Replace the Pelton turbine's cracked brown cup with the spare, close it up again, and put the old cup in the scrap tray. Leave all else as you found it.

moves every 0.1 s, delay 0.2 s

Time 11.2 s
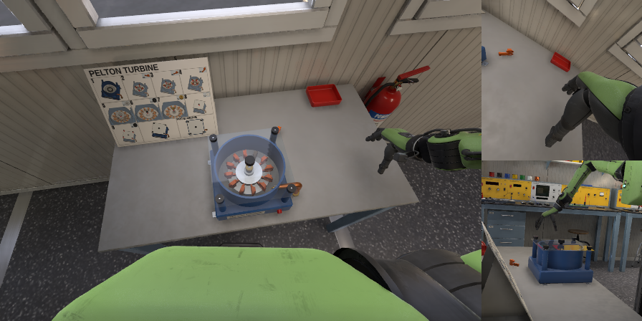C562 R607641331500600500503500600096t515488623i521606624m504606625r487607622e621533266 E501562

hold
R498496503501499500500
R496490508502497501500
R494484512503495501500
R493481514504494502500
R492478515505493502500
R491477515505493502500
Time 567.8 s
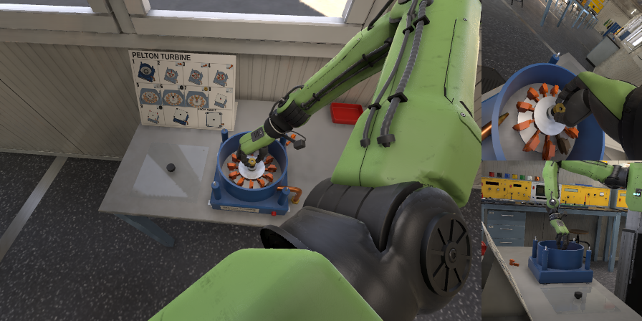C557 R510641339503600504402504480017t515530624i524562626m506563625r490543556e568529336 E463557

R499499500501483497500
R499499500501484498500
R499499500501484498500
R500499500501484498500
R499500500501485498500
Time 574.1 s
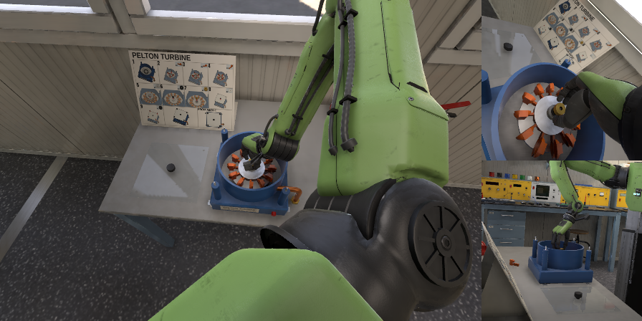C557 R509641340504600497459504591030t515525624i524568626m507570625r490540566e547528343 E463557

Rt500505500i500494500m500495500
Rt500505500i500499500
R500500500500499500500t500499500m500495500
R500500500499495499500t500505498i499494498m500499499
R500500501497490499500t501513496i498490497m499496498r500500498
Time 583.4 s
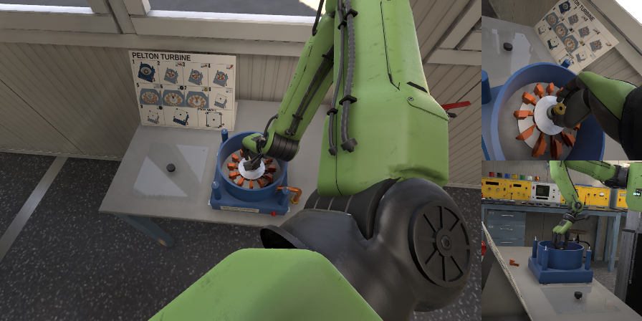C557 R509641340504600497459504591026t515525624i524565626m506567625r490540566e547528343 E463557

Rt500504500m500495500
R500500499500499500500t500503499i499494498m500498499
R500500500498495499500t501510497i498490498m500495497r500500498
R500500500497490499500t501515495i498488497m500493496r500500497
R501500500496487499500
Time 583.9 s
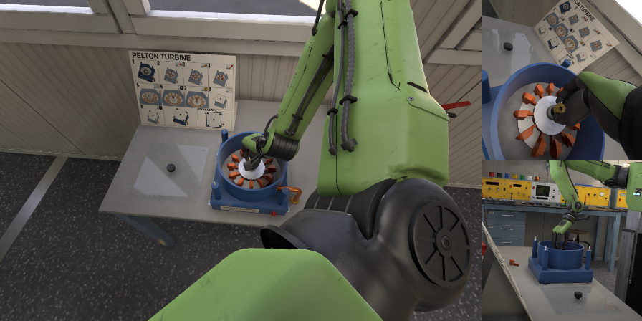C557 R509642340504600496456505590019t515528624i524562626m506563625r490540565e548528342 E463557

R501500499496486500500t501516496r500500497
R501499499497485502500t501517495i498488496m499493497r500500497
R501499499498484503500t500519494i498487496m499492497
R501499499499483505500t501520493m499491496r500501497
R501499499501483505500i497486495
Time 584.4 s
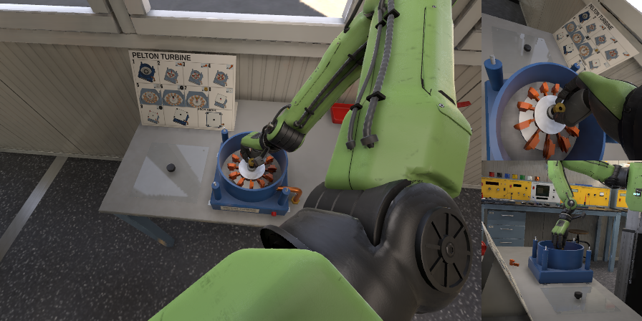C557 R509641340505600492435510575017t516530624i525562626m506562625r490540560e565530337 E463557

R501500499503483505500r500501497
R500500499505483504500
R499500499505482502500t500518494r500501498
R499501499504482500500
R499502500503482499500t499516495i497487496m501492497r500501499
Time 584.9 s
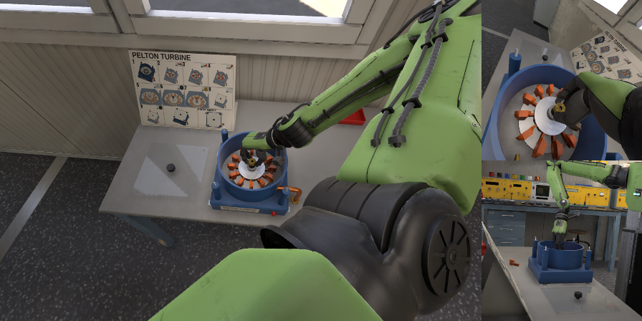C557 R509641340499600497414501551017t516531624i525562626m505562625r490542557e580537329 E463557

R500502500502482499500t500514495i497488496m501493497r500501499
R500502500500481500500t500517494m500492497
R501501501498481501500t501520494i497488496
R501500501499481501500i498488496
R501500500500482499500
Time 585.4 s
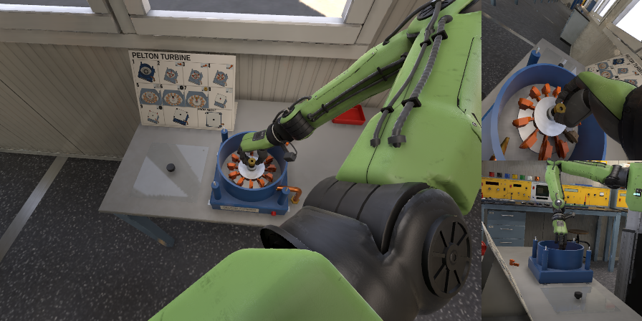C557 R509641340500600499402500520017t515529624i524561626m506562625r490543555e578535331 E463557

R501499500502482498500
R500499500503482498500
R500499500503482498500t500516495i497489496m500493497
R500499500503482497500t501518494i497487496m500491496
R500499500503482497500t501519493
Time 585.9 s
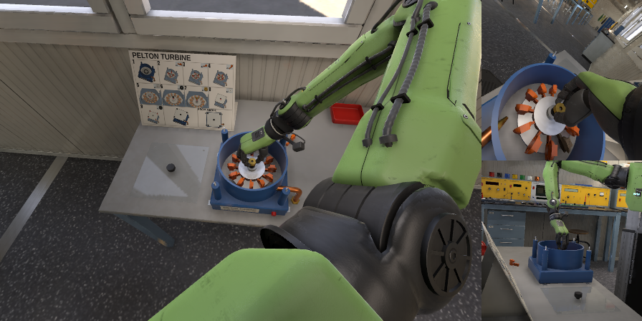C557 R510641339502600503401503486017t515530624i525561626m506562625r490543555e571531334 E463557

R500499500502482497500i497486495
R500499500502483497500
R500499500502483497500
R500499500501484498500
R499499500501485498500
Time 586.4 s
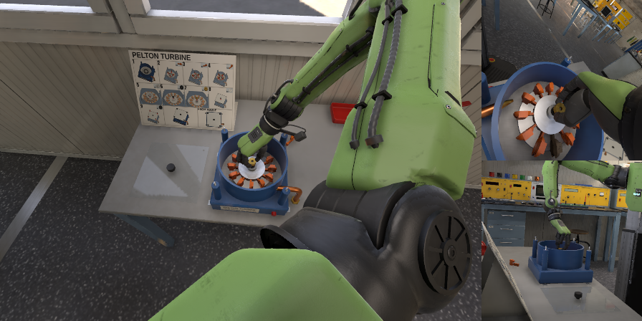C557 R510641339505600508411508456017t515530624i524562626m506563625r490543555e560526338 E463557

R499499500501485498500
R500499500500485498500
R500499500500486498500
R499500501500488499500
R499500500500492499500
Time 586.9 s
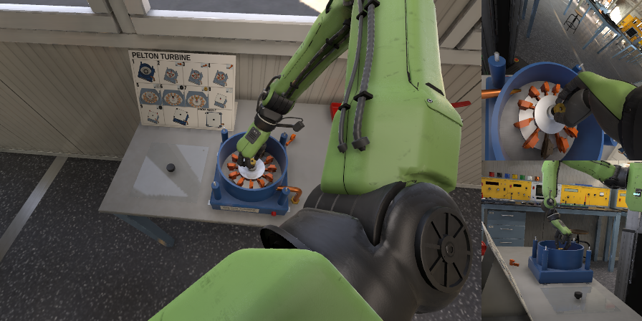C557 R510641339505599509426510433017t515530624i524561626m506562625r490543555e550524341 E463557

hold
R500499501
hold
Rt500515496i499490497m500494498
Rt500505499i500497499m500498499
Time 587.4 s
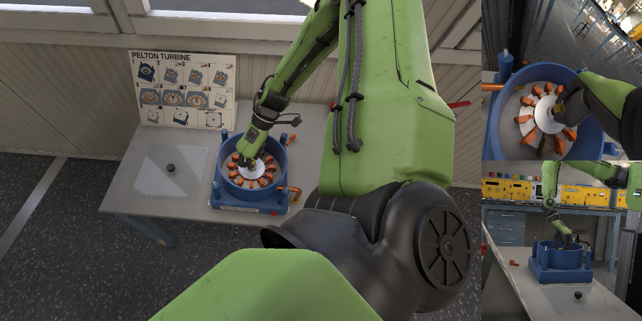C557 R510641339505599509431510428017t515530624i524561626m506562625r490543555e547524341 E463557

Rt500499500i500501500m500501500
Rt500498500i499502500m500502500
Rt500497500i499503500m500503500
Rt500496500i499503500m500503500
Rt500491500i500512499m500509500r500498505
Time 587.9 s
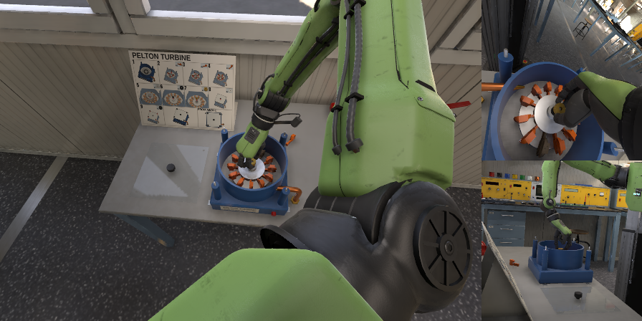C557 R510641340505599510431511428023t515527624i524564626m506565625r490543555e547524342 E463557

Rt500493500i500512499r500499505
Ri500507499r500499505
R500500499i500501500m501502500r500499506
R500500499500501500500i500498500
R500500499500506501500r500499504
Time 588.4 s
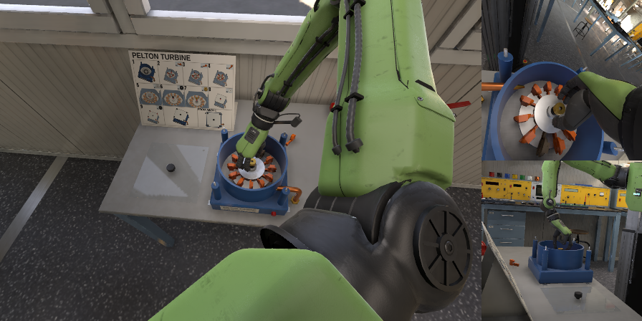C557 R510641340506599510431511428040t515520624i524576625m506574625r490541562e547524341 E463557

R500500500501511501500
R500500500500513501500
R500499500500514501500
R499499500500515502500
R500500500500516502500
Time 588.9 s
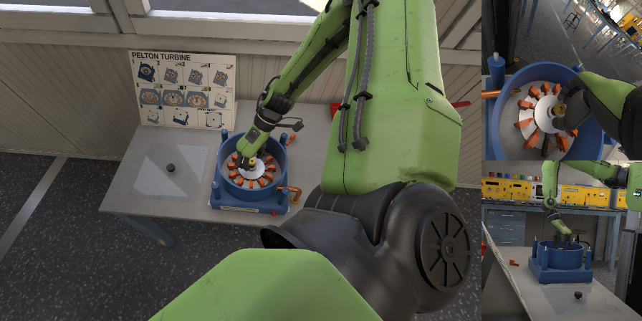C557 R510641340506599509419510442040t515519624i524574625m507574625r490540566e553525340 E463557

R500500500499516502500
R500499500499516502500
R500500500499517502500
R501500501498517503500
R501500501497517503500
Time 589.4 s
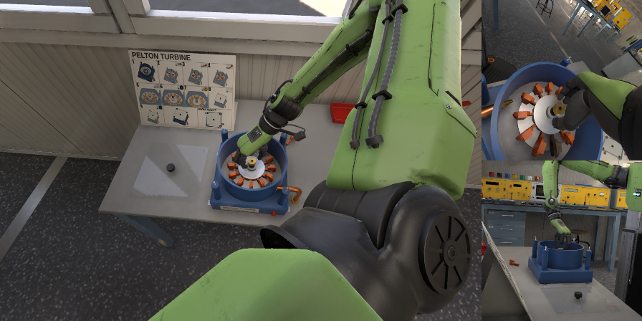C557 R510641339505600506405506468040t515519624i524574625m507574625r490540566e564528337 E463557

R501500500497518503500
R500501500497518502500
R499501500497518502500
R499501500498519502500
R499501500499519501500
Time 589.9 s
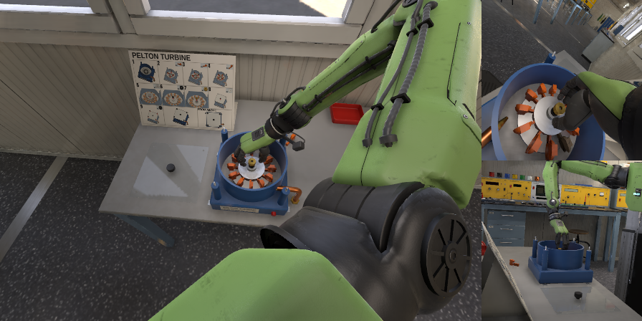C557 R509641340501600500400501500040t515519624i524574625m507574625r490540566e574533333 E463557

R500501500501518500500
R500500499502518499500
R500499499501518499500
R500498500499518500500
R500499500498518501500
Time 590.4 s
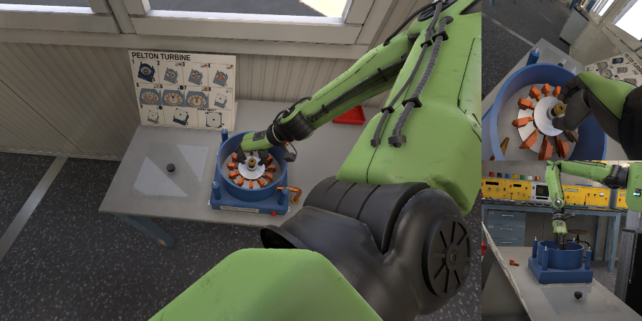C557 R509642340501600500406501534040t515519624i524574625m507574625r490540566e580537330 E463557

R500499500497518500500
R500499501495518499500
R499499501495517497500
R499499500497517496500
R499500500498517495500
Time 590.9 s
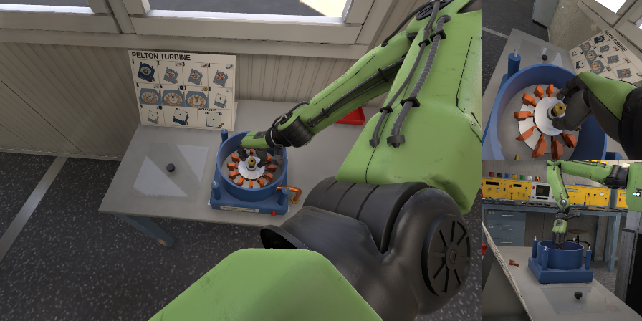C557 R509641340501600493422505563040t515519624i524574625m507574625r490540566e576534332 E463557

R500501500500516495500
R499501500501515496500
R499500499503515498500
R500500499504515499500
R500500499504514500500
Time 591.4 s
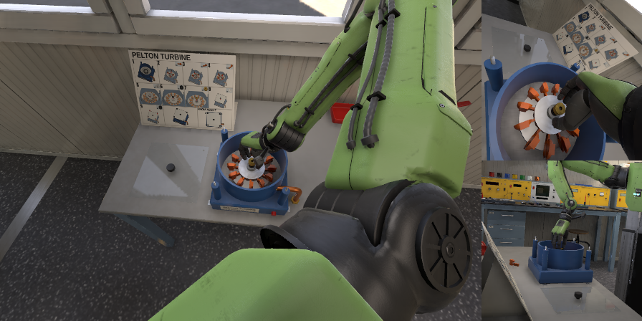C557 R509641340505600493444509582040t515519624i524574625m507574625r490540566e558528340 E463557

R499501499503512501500
R499501499502507501500
R500500500
hold
Rt500504500i500496500m500496500
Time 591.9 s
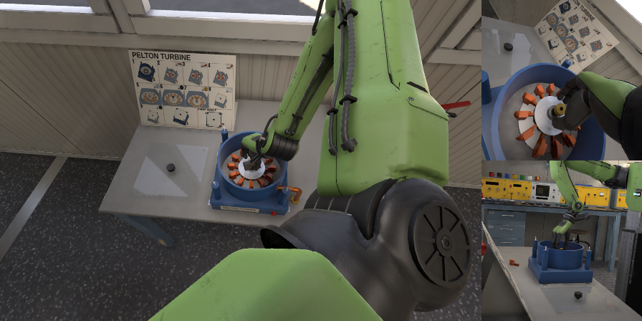C557 R509641340504600497459504591040t515519624i524574625m507574625r490540566e547528342 E463557

Ri500495500m500495500
Rt500504500m500495500
Rt500504500i500495500m500495500
Ri500495500m500495500
Rt500503500i500495500m500495500
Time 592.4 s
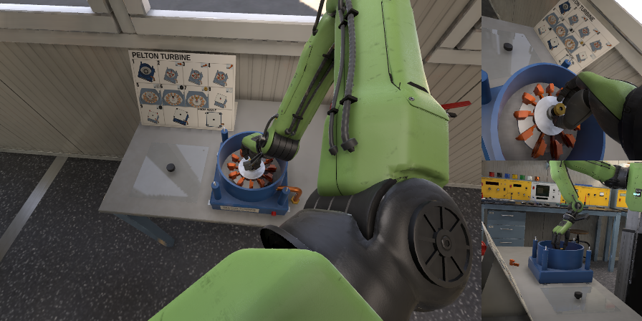C557 R509641340504600497459504591030t515524624i524569625m507568625r490540566e547528342 E463557

Rt500503500i500495500m500495500
Rt500504500i500495500m500495500
Rt500504500i500495500m500499500
Ri499498500m500498499
R500500499t501511497i499495498m499494497r500500498
Rt502518495i498492497m499490496r500500497
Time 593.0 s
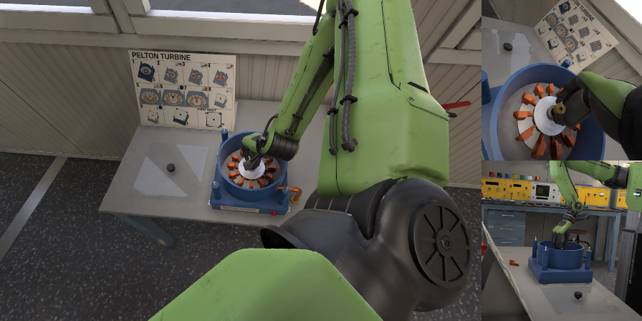C557 R509641341503600497459504591020t515528625i524563626m507563626r490540566e547528342 E463557

Rt502514496i499493497m499492497
R500500500498495499500t502514496i499492498m500491497r500500497
R500499500497490498500r500500497
R500499500496487499500t501515496
R500499500496486500500i498491497r500501497
R500499500497485502500t500517495m500491496
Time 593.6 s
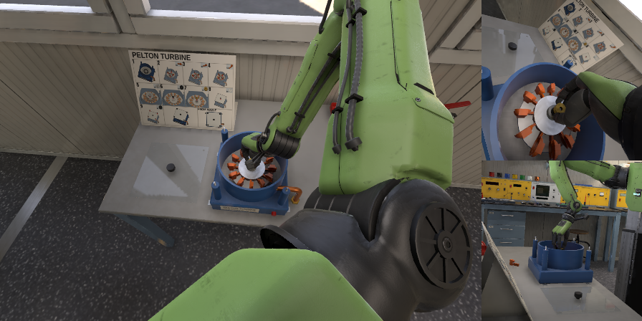C557 R509641340505600495450507586018t516529624i524562626m506562625r490540561e554528341 E463557

R501499499497484503500r500501497
R501499499499484504500t500519494i498490497m500490496
R501499499501484505500t500521493i498489496m499489496r500501498
R501499499503483505500
R501499498504483504500i498488496r500501499
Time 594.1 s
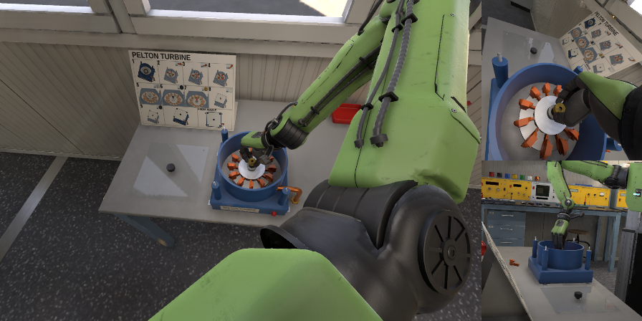C557 R509641340503600492428508569018t516529624i524562626m507562625r490541557e573533333 E463557

R500500499504482501500t499519493m500489495r500501499
R499501499504482500500
R499501499504482500500
R499501499502482500500
R500501500500481500500
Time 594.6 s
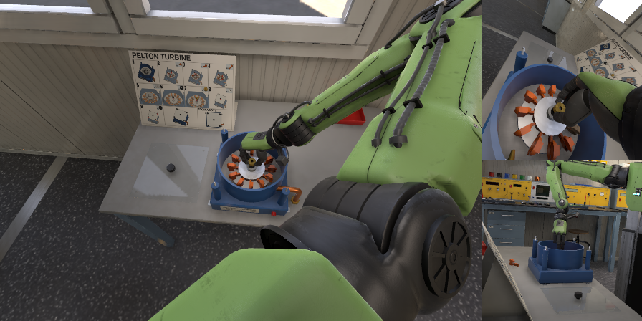C557 R509641340500600499410500543017t516530624i524561626m506561626r490543555e581537329 E463557

R500501500498481500500
R500500500499482500500
R501500500500482500500
R501499500502481499500
R500499499503481498500
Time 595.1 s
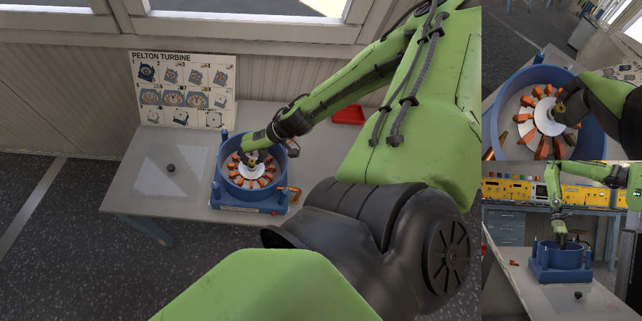C557 R509641339500600499400500510017t515529624i524561625m506561625r490543555e576534332 E463557

R500499499503482497500
R500499499503483497500
R500498500503483497500
R500498500502482497500
R499498500502483497500
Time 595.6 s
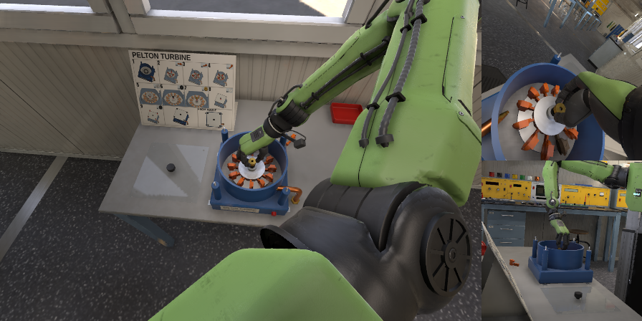C557 R510641339503600505403504477017t515530624i524561626m506562626r490543555e567529336 E463557

R499499500502484497500
R499499500501484498500
R498498500501484498500
R498498500501485498500
R499498500500485498500
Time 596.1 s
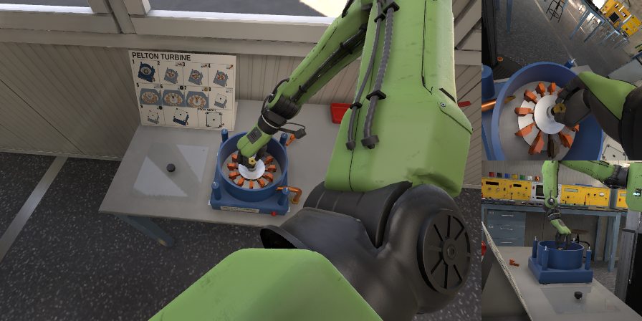C557 R510641339505600508415509448017t514530624i524561626m506562626r490543555e556525339 E463557

R499498500500486498500
R499498500500488499500
R499498500500492499500
hold
hold
